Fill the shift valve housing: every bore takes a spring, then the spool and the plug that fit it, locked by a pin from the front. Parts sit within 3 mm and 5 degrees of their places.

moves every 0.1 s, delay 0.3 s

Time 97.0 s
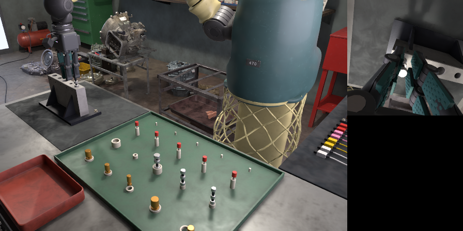C529 R410589486499600501426498568014e462472577

R501512501
R501507501e495504502
R501503501e496503503
Re499501500
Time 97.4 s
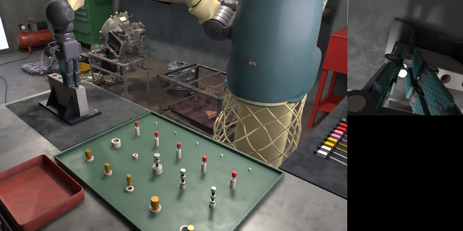C529 R410596486499600501426498568014e461474574

R500500500500500500500
hold
R501499500500500500516
hold
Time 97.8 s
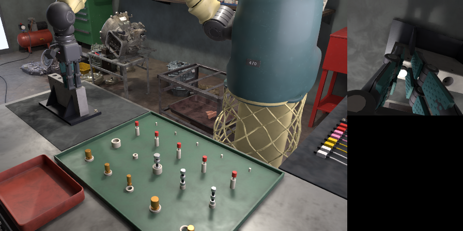C529 R410598486499600501426499568014e460475575

hold
hold
R500498499
R501493498
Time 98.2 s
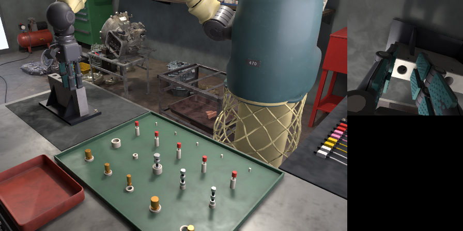C529 R410598486499600501427499568030e459476575

R504488496
R510486490
R517489482
R525493474
R530497469e510495477
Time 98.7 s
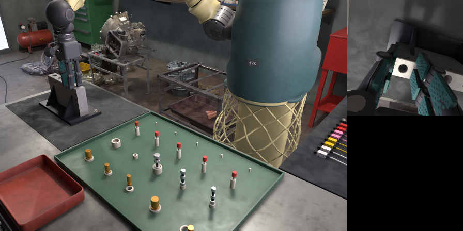C529 R410595485499600501426499568030e461474575

R534499464e510497473
R536502462e512497469
R537507461e512499466
R538512462
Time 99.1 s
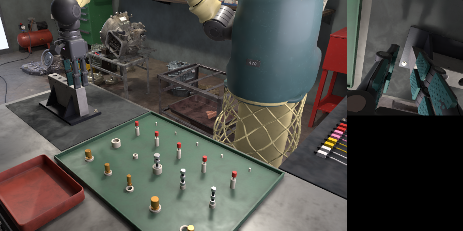C529 R420592475499600501426498568030e465471567

R537512463
R536510462
R536510460499500499500e512506466
R536512459e511509466
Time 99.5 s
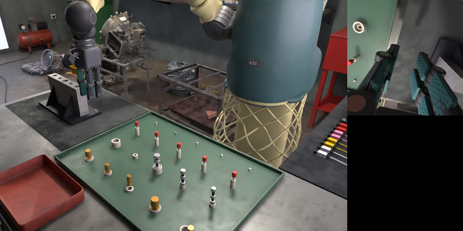C529 R436595458499600501426498568030e471471552

R536513460e514509464
R536513461e516509464
R535512463e516510467
R534511464e516510468
